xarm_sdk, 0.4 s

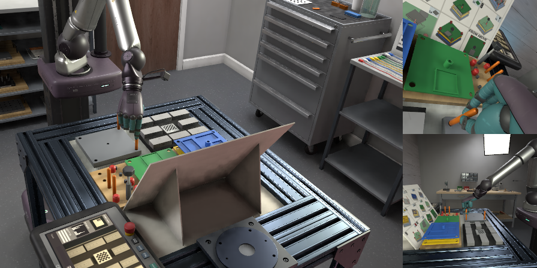R 585 26 922, 6 -4 -100, 90 -44 8, 0, tips 17 39 123, 18 52 125, 7 45 63, -10 43 56, -22 42 51. Base. Camera 1597 -443 1643, -69 49 -53, 53 84 9
arm.set_servo_cartesian([584.7, 25.6, 921.9, 175.7, 0.4, 64.0])
arm.set_gripper_position(0)
arm.move_thumb(16.8, 39.2, 122.9)
arm.move_index(17.5, 51.8, 124.8)
arm.move_middle(6.7, 45.0, 62.7)
arm.move_ring(-10.3, 42.9, 56.2)
arm.move_little(-21.8, 41.5, 50.7)
base.move(0.0, 0.0, 0.0)

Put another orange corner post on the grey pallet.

arm.set_servo_cartesian([583.9, 25.3, 918.9, 175.7, 0.4, 64.0])
arm.move_thumb(19.2, 52.1, 118.1)
arm.move_index(19.1, 39.6, 119.6)
arm.move_middle(6.7, 44.5, 62.9)
arm.move_ring(-10.4, 43.2, 56.1)
arm.move_little(-21.4, 41.5, 50.6)
base.move(0.0, 0.1, 0.0)
